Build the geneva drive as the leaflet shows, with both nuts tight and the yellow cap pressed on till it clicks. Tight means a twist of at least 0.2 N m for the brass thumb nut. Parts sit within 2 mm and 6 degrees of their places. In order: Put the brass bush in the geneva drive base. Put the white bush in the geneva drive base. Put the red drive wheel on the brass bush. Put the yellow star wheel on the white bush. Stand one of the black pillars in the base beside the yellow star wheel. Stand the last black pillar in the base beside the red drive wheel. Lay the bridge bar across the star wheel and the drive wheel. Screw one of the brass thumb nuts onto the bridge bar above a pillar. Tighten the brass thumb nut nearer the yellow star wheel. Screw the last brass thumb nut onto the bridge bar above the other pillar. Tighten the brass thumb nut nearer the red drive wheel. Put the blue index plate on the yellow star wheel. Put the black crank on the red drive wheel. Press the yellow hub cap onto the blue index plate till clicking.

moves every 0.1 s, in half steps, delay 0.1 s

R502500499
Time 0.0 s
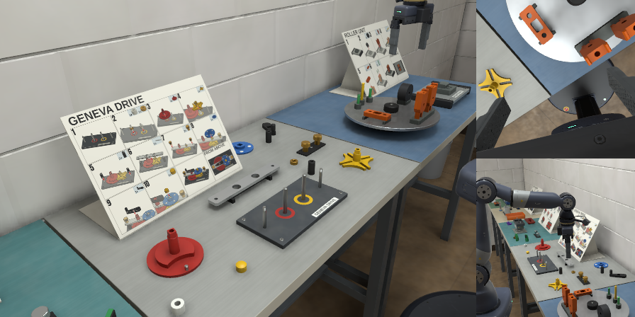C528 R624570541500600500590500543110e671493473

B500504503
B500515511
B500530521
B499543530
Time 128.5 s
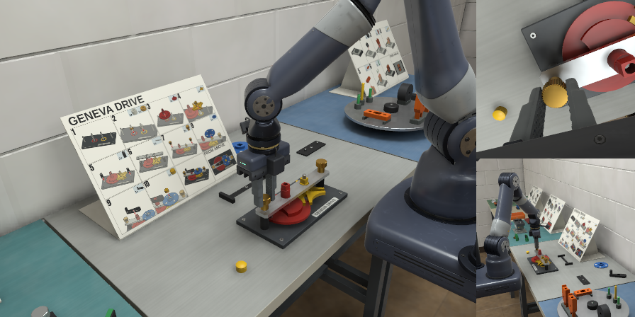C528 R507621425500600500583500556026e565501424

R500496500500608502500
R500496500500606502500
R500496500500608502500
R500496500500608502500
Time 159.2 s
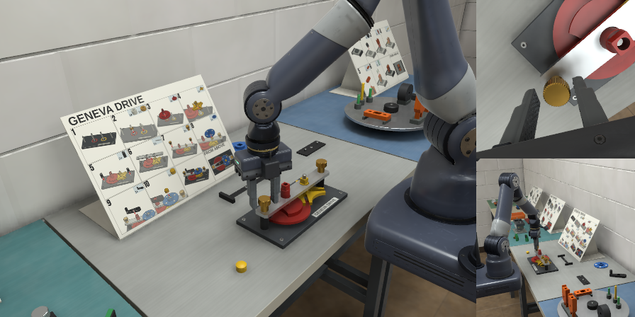C528 R507622424500600501594499534040e564501424

hold
R504474508500500500515
R508452522
R519454560498496502500
R528470599498492500500
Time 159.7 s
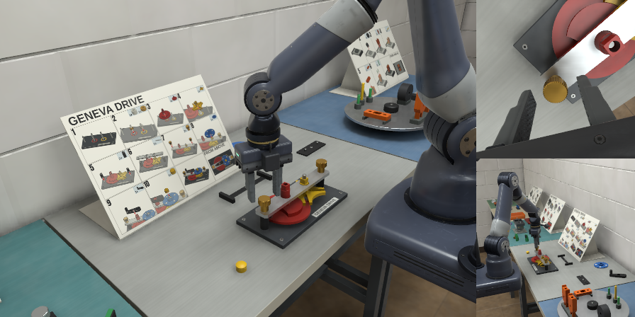C528 R508617426500600501594499534053e568499425

R532484619500488500500
R532496621502486500500
R532502625502486500500
R526504627500486498500
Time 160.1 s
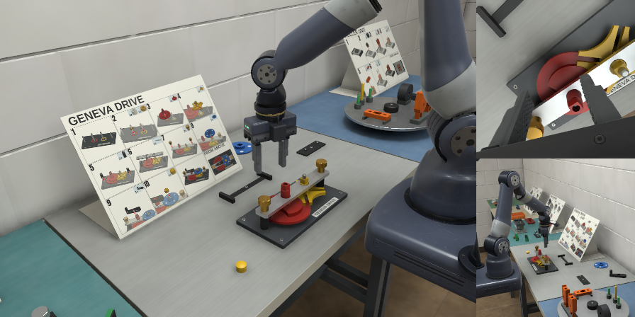C528 R513613450500600500591501542055e574497433

R516504626500486498500
R506506626502486500500
R494506628502486500500
R484506626502486500500
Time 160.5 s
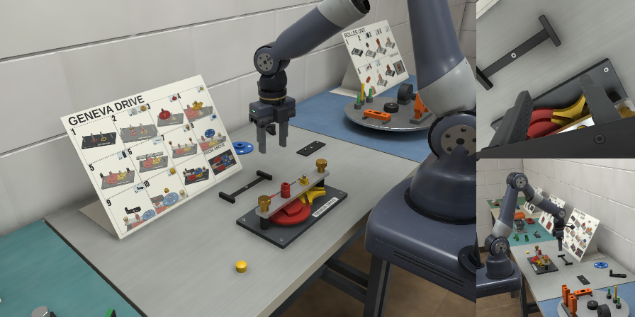C528 R516614478500600499586500551055e571500445

R472506623502486500500
R462506619500486500500
R454508617500486500500
R452514613502486500500
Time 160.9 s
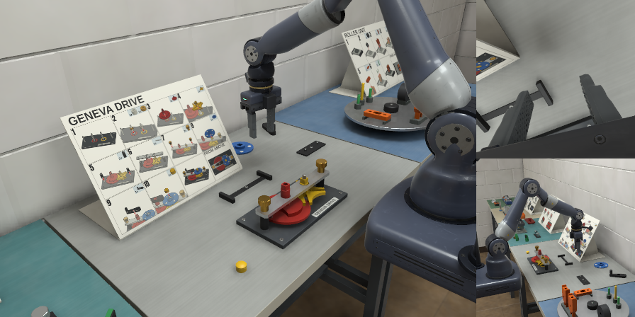C528 R510615505500600499580501560055e564510460

R452528607502486500500
R454544599502488500500
R467558571502492500500
R477568548500494502500
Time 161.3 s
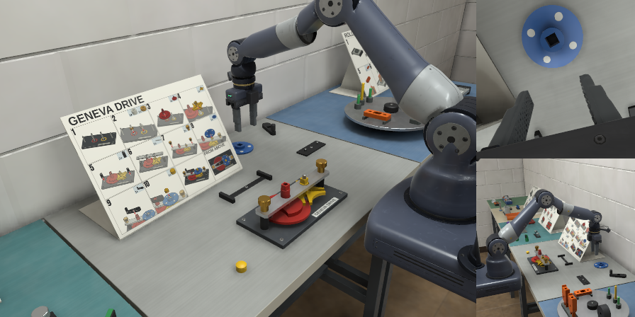C528 R499621529500600499573500568055e554528475

R490560522500496502500
R498542506
R500522498
hold
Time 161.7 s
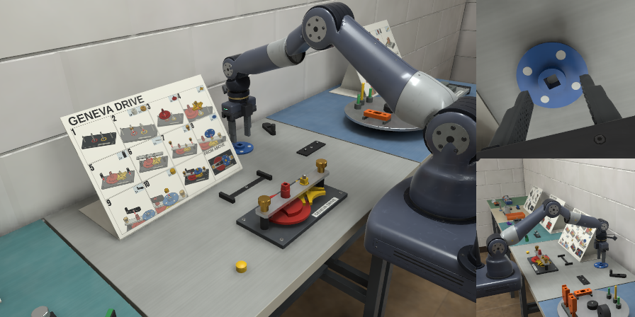C528 R496634535500600499571501570055e550539481

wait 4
R502498498
hold
hold
R498510498502500500500
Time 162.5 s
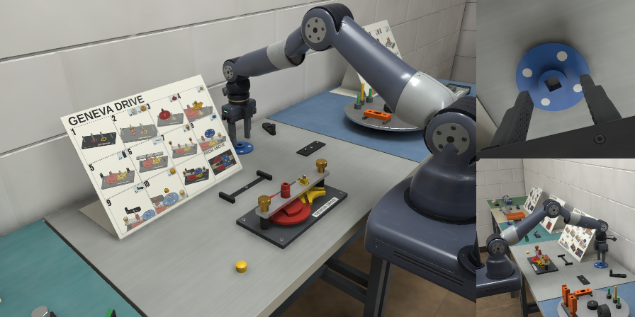C528 R496635535500600499571501570055e550539481

R496524498502498500500
R498526498
R500520500
R502508500
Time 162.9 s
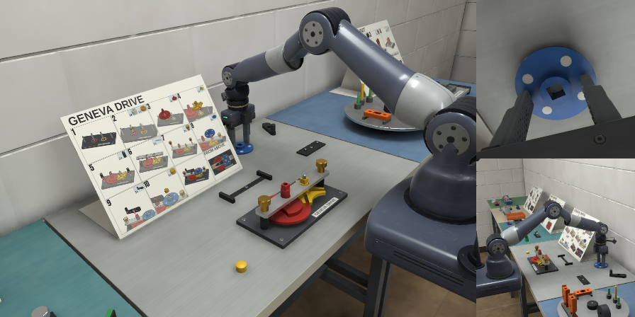C528 R495639535500600500571500571055e548542482

hold
R502498500500500500460
R502498500500500500460
R502498498500500500460
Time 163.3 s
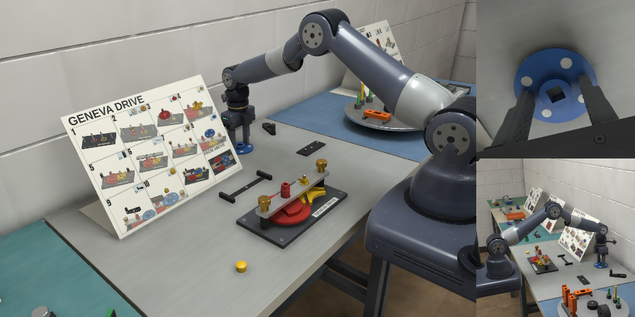C528 R495640535500600500571500571047e548542482

R502498498500500500460
R502498500500500500466
R502498500
hold
hold
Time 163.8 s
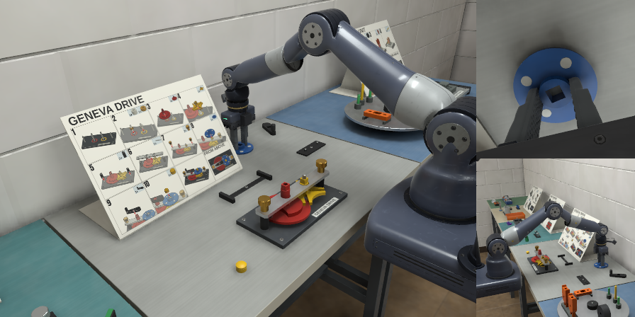C528 R495640535500600500571500571032e548542482

R504470496
R510442486
R531428459500504500500
R551428431500506500500
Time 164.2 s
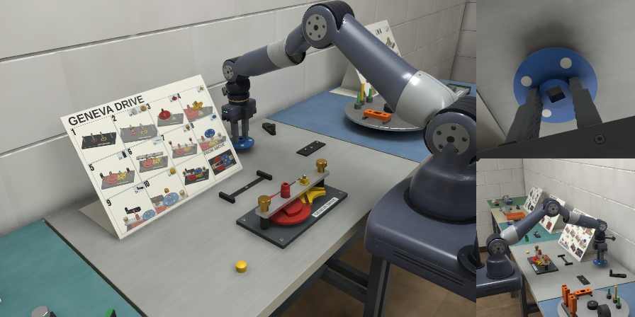C528 R496632532500600500571500570032e550538480

R566440411500504500500
R572456399500506500500
R572470395498506500500
R568474391498506500500
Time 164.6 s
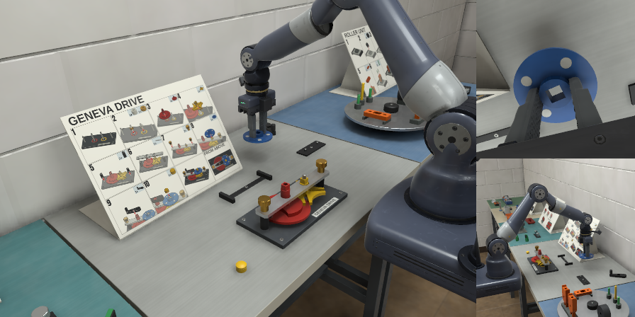C528 R511621513500600501574500567032e560516467

R562476385498506500500
R554476383500506498500
R546476379500506498500
R538476379498506500500
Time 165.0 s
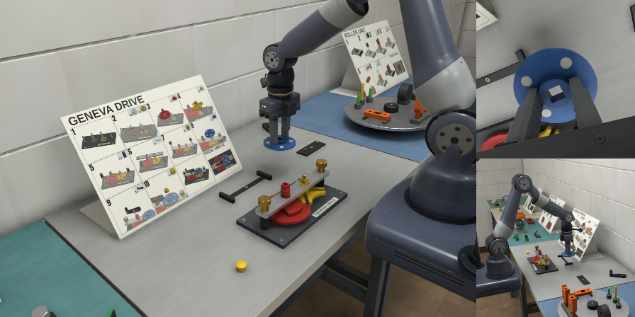C528 R525615485500600501578499563032e575499447

R532478377498506500500
R528482377498506500500
R522494392498504500500
R518506410498504500500
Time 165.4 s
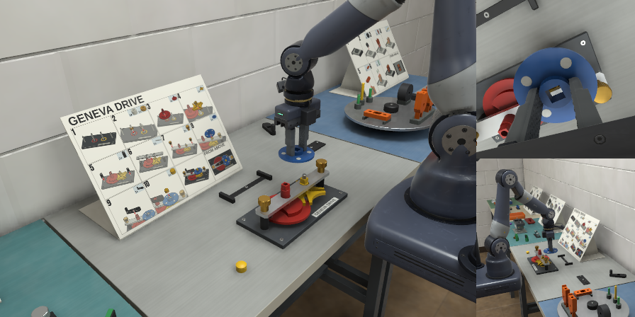C528 R531612462500600501580500560032e584494435

R511520442
R505528474
R502520494
hold
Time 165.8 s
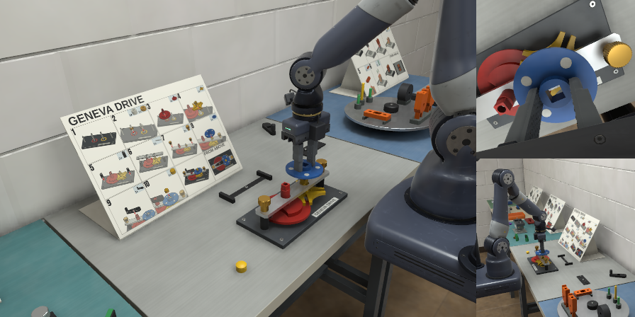C528 R533616451500600500581500559032e586494431

R502500500
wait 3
R500500502
hold
R500500502
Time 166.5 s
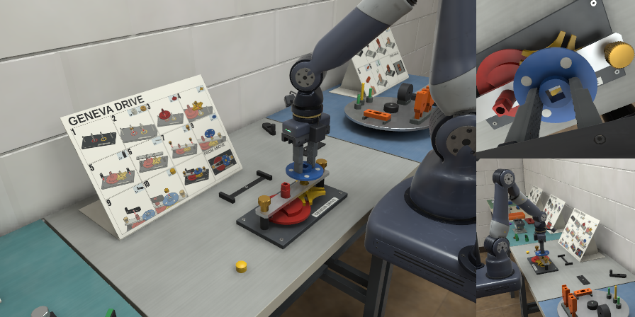C528 R533617451500600500581500559032e585494431

hold
hold
hold
R502504500
R502508502
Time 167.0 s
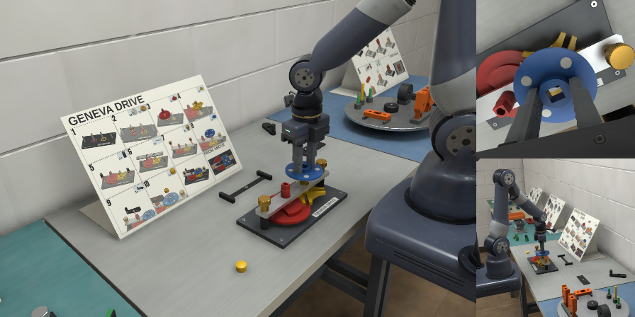C528 R533617451500600500581500559032e584494432

R502510502500498500500
R502510500
R502510500
R502510500
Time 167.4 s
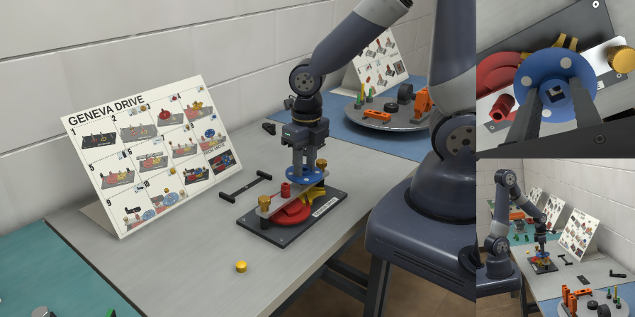C528 R533619451500600500580500560032e583494432

R502510500
R502510500
R502510500
R500510502
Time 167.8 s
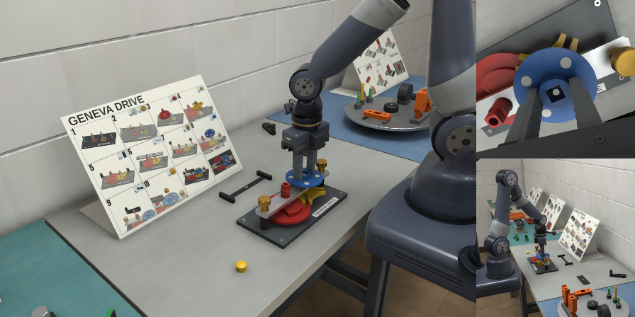C528 R534622451500600500580500560032e581495433

R500510502
R502510500
R502508500
hold
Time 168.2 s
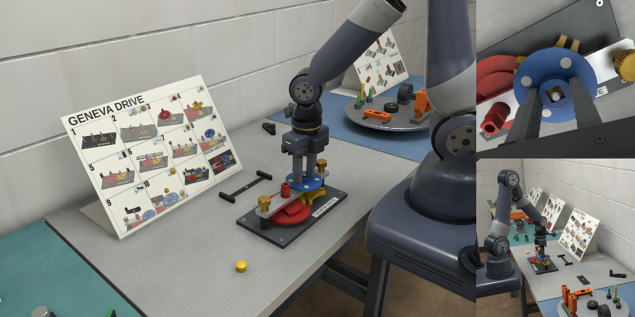C528 R534624451500600500580500560032e578496434

hold
R502500500500500500514
hold
hold
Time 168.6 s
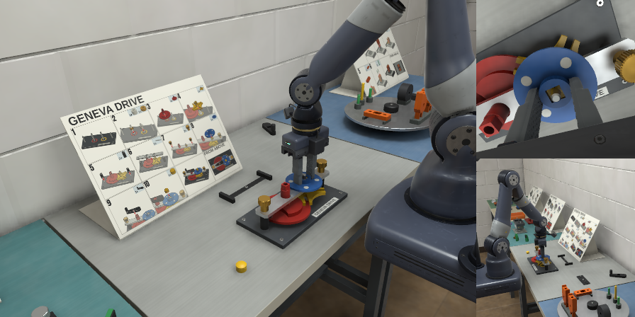C528 R534624451500600500580500560038e578496434

hold
hold
hold
R500474502
R500450512500502500497
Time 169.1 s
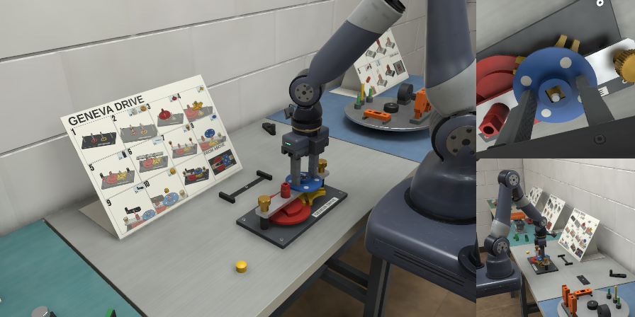C528 R534624451501600500580500560046e578496434

R499448548500504500500
R494458588500506500500
R492472610500508500500
R492486618500510500500
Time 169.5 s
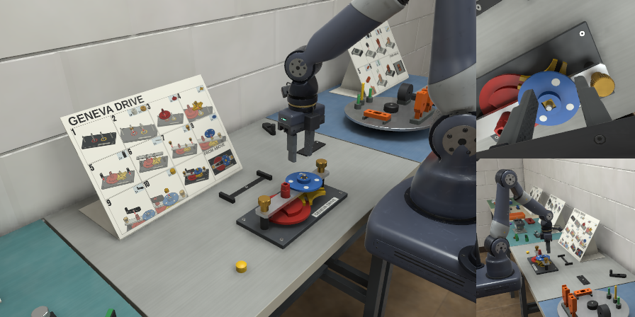C528 R532613465500600500582500557043e584494435

R492496622500512500500
R492500624502512500500
R492500620502510500500
R494500620502510500500
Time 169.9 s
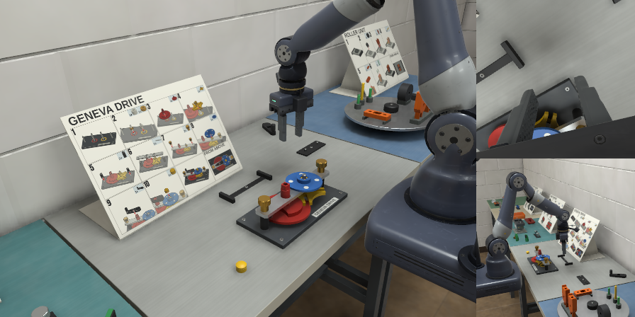C528 R530612491500600500587500550043e579498447

R494502622502512500500
R492502622500512500500
R492500624500512500500
R492500618502512500500
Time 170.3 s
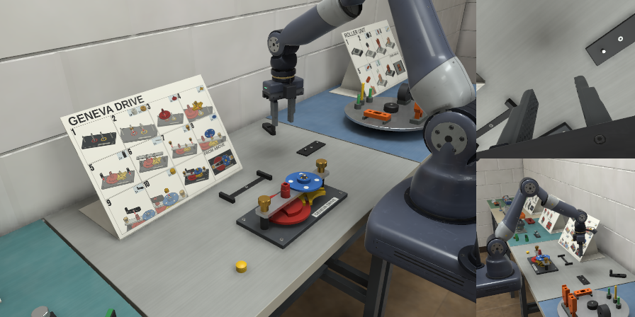C528 R527612521500600499591501541043e572509466

R492500620502512500500
R492502620502510500500
R492510616502510500500
R492520614502512500500
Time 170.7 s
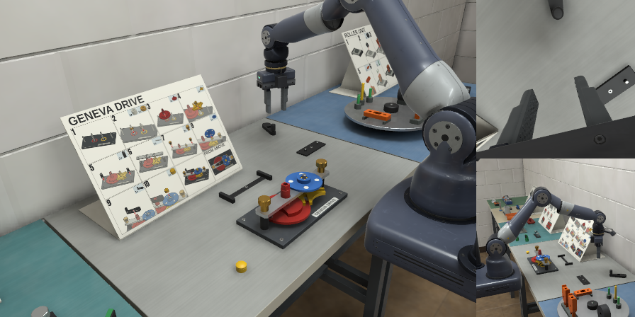C528 R525613545500600500594500534043e569519478

R494540604502512500500
R494558590502510500500
R495568560500506500500
R497572534502504500500
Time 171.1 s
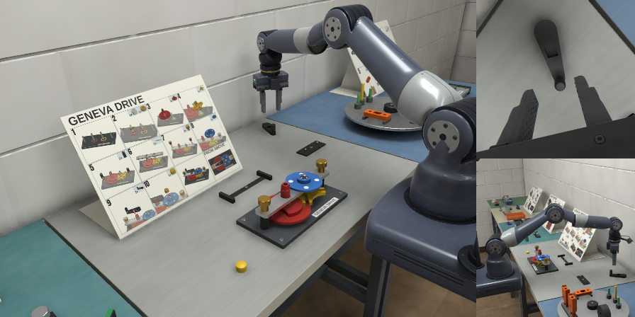C528 R523625567500600499597500526043e564547497

R500558514
R500540502
R500520498
R500506498
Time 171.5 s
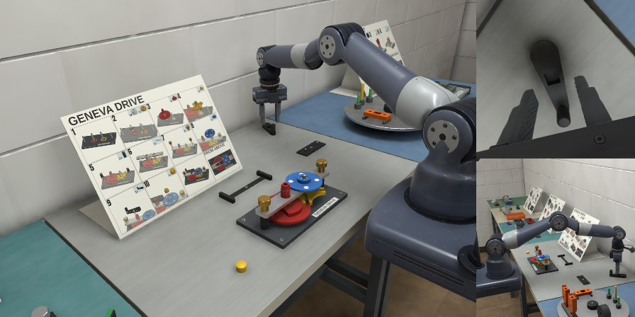C528 R523635569500600500597500525043e563553499

hold
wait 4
R502496498
hold
hold
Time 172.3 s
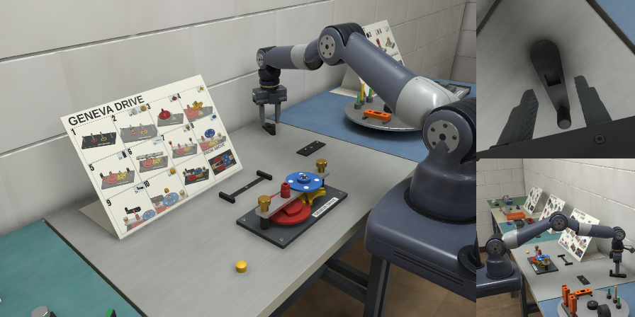C528 R523635569500600500597500525043e563553499

hold
R500514496
R500528496
R500530496
R500522498
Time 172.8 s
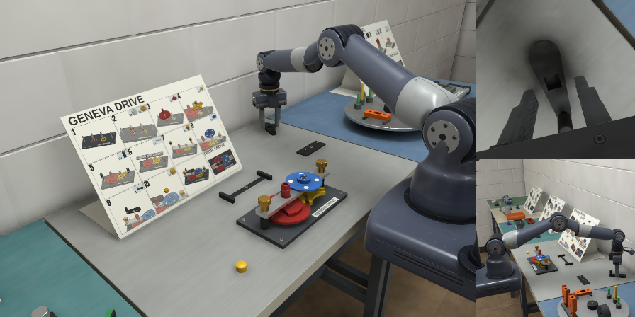C528 R522639569500600500597500525043e563555499

R500512498
hold
hold
R502498500500500502460
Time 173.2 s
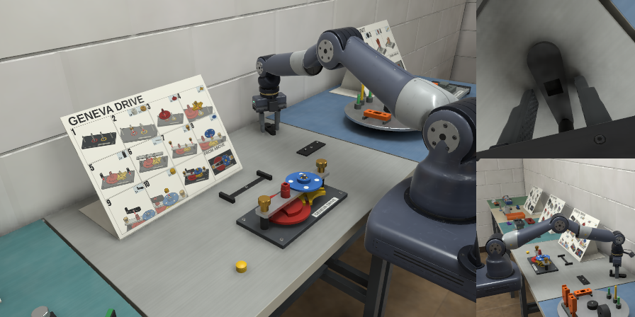C528 R522641569500600500597500525043e563556499

R502498500500500502460
R502498498500500500460
hold
hold
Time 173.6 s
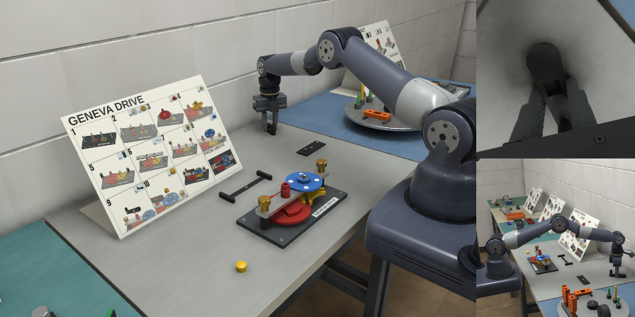C528 R522641569500600500597500525026e563556499

hold
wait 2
R500476488500502500500
R501454472500504500500
R497446438500510500500
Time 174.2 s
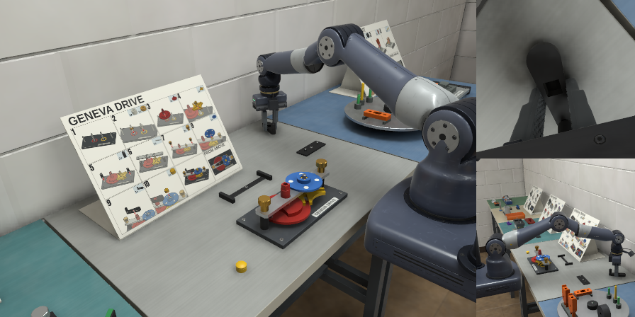C528 R522638567500600500597500524025e563554499

R498454404498518500500
R496460386500524500500
R496468380500528500500
R496474378498528500500
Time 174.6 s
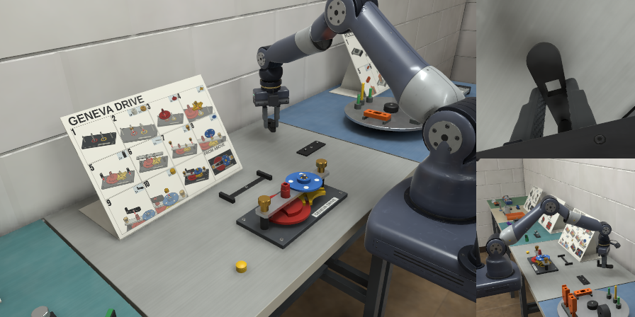C528 R522629546500600501600500510025e564532487

R494474376498530500500
R496476380498530500500
R496476376498530500500
R496474376498528500500
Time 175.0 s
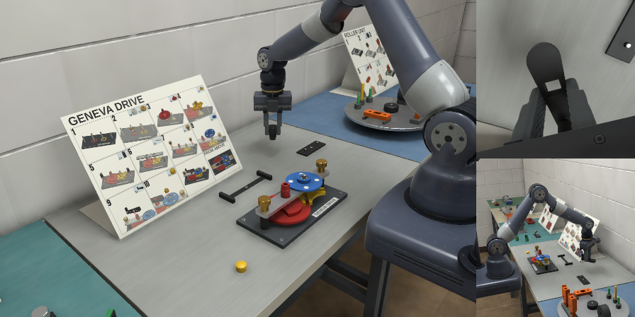C528 R521624519500600500599500487025e566515471

R494474376500528500500
R496476380500528500500
R496476380498528500500
R496476378498528500500
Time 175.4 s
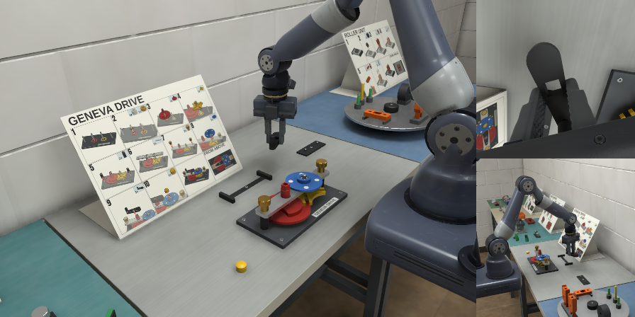C528 R520618492500600501594500465025e569505454

R494476378498530500500
R494476378498530502500
R494478380500528502500
R494480378500528500500
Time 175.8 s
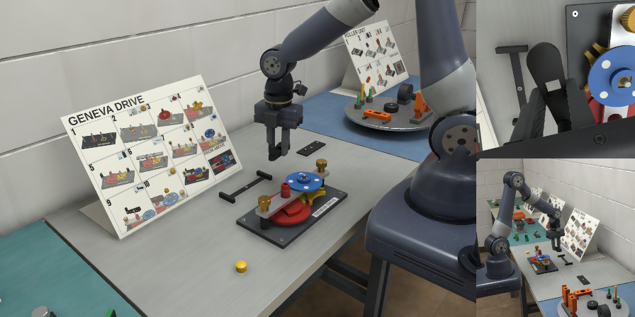C528 R519613465500600500584501445025e575498440

R494484384498526500500
R496494398498520500500
R498506418498514500500
R497518448
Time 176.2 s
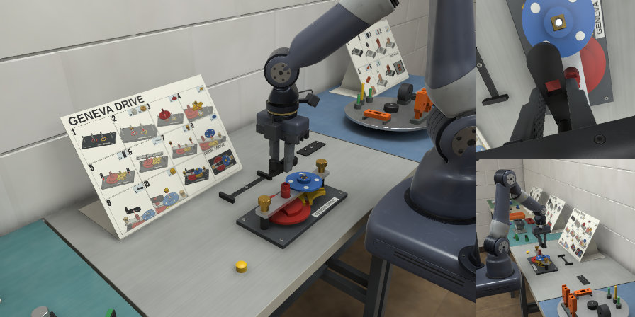C528 R519612439500600501572501431025e579495428

R499526474498502500500
R498518492
hold
hold
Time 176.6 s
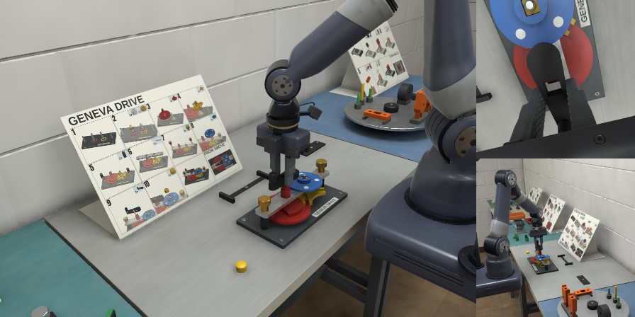C528 R518615436500600500572500430025e576496428

hold
hold
R502500502
R502500504
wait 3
